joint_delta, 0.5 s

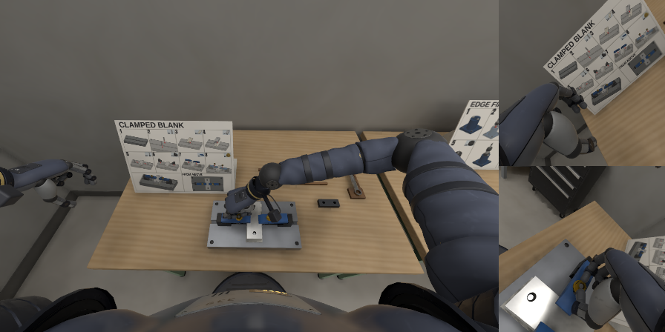R joints 76 26 -112 108 83 -33 -21, 351 33 81, -3 0 -100, -18 98 0, 5, tips 17 32 106, 18 60 109, 6 45 63, -10 43 56, -22 42 51. L joints 99 116 -99 132 82 -55 8, 351 430 272, 0 0 -100, -98 18 0, 49, tips 15 -15 124, 24 -78 125, 6 -79 125, -10 -40 66, -21 -39 60. Torso joints 839. Base. Camera 124 0 681, 59 -1 -80, -1 -100 0

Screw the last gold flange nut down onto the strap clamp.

R430540553565200452864495t501504498i502492497m500500500r500500500l501499501 L500500500500500500500501t500500500i500500500m500500500r500500499l500500500 B500500500
